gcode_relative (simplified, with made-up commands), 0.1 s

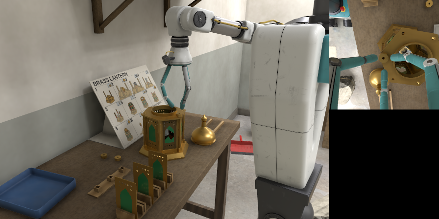R 440 -243 208, 0 0 -100, 89 -45 0, 31, tips 0 -22 199, 19 11 200, -19 11 199. Base. Camera -82 499 511, 59 -74 -33, -79 -62 -1

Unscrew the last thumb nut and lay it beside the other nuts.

G91 G1 X-0.4 Y0.0 Z-4.2 A0.0 B0.0 C0.0 S31.0
